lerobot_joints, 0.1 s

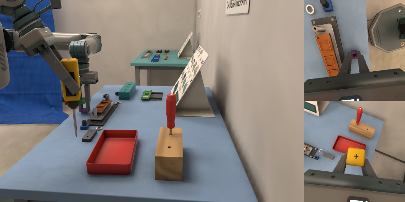R joints 109 85 -85 117 -93 83 -151, 552 -502 232, 52 4 -85, 8 -100 0, 42. L joints 87 8 -90 104 87 -90 -4, 495 -75 25, 0 0 -100, -98 19 0, 21. Torso joints 571. Camera 695 -1205 402, 8 95 -30, 100 -9 0
{"right_j1.pos": 109.2, "right_j2.pos": 84.5, "right_j3.pos": -85.3, "right_j4.pos": 117.1, "right_j5.pos": -92.7, "right_j6.pos": 82.6, "right_j7.pos": -151.2, "right_grip.pos": 33, "left_j1.pos": 87.2, "left_j2.pos": 7.7, "left_j3.pos": -90.0, "left_j4.pos": 104.5, "left_j5.pos": 86.9, "left_j6.pos": -90.4, "left_j7.pos": -4.2, "left_grip.pos": 16, "t1.pos": 571.3}

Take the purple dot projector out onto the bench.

{"right_j1.pos": 109.2, "right_j2.pos": 84.5, "right_j3.pos": -85.3, "right_j4.pos": 117.1, "right_j5.pos": -92.6, "right_j6.pos": 82.7, "right_j7.pos": -151.2, "right_grip.pos": 25, "left_j1.pos": 86.6, "left_j2.pos": 7.8, "left_j3.pos": -90.4, "left_j4.pos": 104.5, "left_j5.pos": 86.4, "left_j6.pos": -90.0, "left_j7.pos": -4.2, "left_grip.pos": 0, "t1.pos": 571.5}
